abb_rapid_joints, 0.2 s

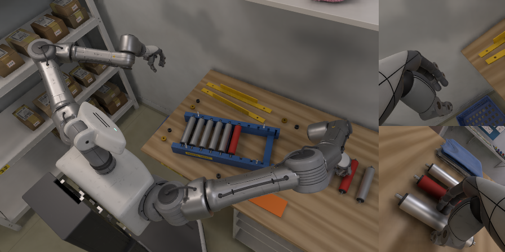R joints 90 67 -121 63 -96 67 -73, 658 -589 23, 0 0 -100, 1 -100 0, 41, tips 14 22 134, 26 79 135, 7 79 135, -11 43 68. L joints 102 87 -101 127 67 -56 70, 621 322 222, 0 0 -100, -100 0 0, 30, tips 15 -27 134, 26 -74 135, 7 -74 135, -11 -43 71. Torso joints 632. Base. Camera -41 -505 1103, 41 43 -80, 59 -80 -12
T_ROB_R: MoveAbsJ [90.3,67.3,-121.5,62.6,-95.6,66.9,-72.5], vmax, fine, tool0;
T_ROB_R: g_MoveTo 41.2;
T_ROB_R: Set_thumb [13.8,21.6,134.0];
T_ROB_R: Set_index [26.2,79.3,135.5];
T_ROB_R: Set_middle [7.1,78.7,135.5];
T_ROB_R: Set_ring [-10.6,43.3,67.8];
T_ROB_L: MoveAbsJ [102.1,87.5,-100.7,126.5,67.3,-56.0,70.0], vmax, fine, tool0;
T_ROB_L: g_MoveTo 30.4;
T_ROB_L: Set_thumb [14.7,-27.4,134.4];
T_ROB_L: Set_index [25.6,-74.1,135.3];
T_ROB_L: Set_middle [6.7,-73.9,135.0];
T_ROB_L: Set_ring [-10.7,-43.2,71.3];
Set_torso [631.9];
Set_base [0.0,0.0,0.0];

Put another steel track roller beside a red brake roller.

T_ROB_R: MoveAbsJ [90.3,67.3,-121.5,62.5,-95.5,66.8,-72.6], vmax, fine, tool0;
T_ROB_R: Set_thumb [13.8,22.7,134.0];
T_ROB_R: Set_index [26.1,79.4,135.5];
T_ROB_R: Set_middle [7.0,79.7,135.7];
T_ROB_R: Set_ring [-10.6,43.8,71.0];
T_ROB_L: g_MoveTo 30.9;
T_ROB_L: Set_thumb [14.5,-27.3,133.7];
T_ROB_L: Set_middle [6.7,-74.2,134.9];
T_ROB_L: Set_ring [-10.7,-43.7,70.6];
Set_base [-0.1,0.0,0.0];
